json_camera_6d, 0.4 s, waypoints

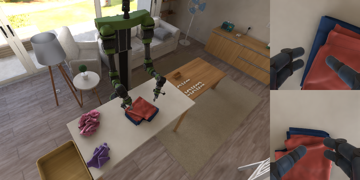R -73 177 1361, -5 67 74, -85 -42 31, 28, tips 0 -23 146, 12 22 146, -12 22 146. L 220 97 1562, -8 69 72, -41 63 -66, 36, tips 0 27 146, 12 -26 147, -12 -26 147. Base. Camera 2140, 5 -66 -75
{"right": {"position": [-0.073, 0.177, 1.361], "rotation": [-0.520, 0.618, -0.590, -0.853, -0.417, 0.315], "gripper": 0.028, "thumb": [0.000, -0.023, 0.146], "index": [0.012, 0.022, 0.146], "middle": [-0.012, 0.022, 0.146]}, "left": {"position": [0.220, 0.097, 1.562], "rotation": [0.910, 0.344, -0.230, -0.406, 0.632, -0.660], "gripper": 0.036, "thumb": [0.000, 0.027, 0.146], "index": [0.012, -0.026, 0.147], "middle": [-0.012, -0.026, 0.147]}, "base": [0.000, 0.000, 0.000]}

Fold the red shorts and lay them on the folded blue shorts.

{"right": {"position": [-0.073, 0.177, 1.361], "rotation": [-0.520, 0.618, -0.589, -0.853, -0.417, 0.315], "gripper": 0.028, "thumb": [0.000, -0.023, 0.146], "index": [0.012, 0.023, 0.146], "middle": [-0.012, 0.022, 0.146]}, "left": {"position": [0.221, 0.167, 1.574], "rotation": [0.795, 0.478, -0.373, -0.597, 0.510, -0.619], "gripper": 0.036, "thumb": [0.000, 0.027, 0.146], "index": [0.012, -0.026, 0.147], "middle": [-0.012, -0.026, 0.147]}, "base": [0.000, 0.000, 0.000]}
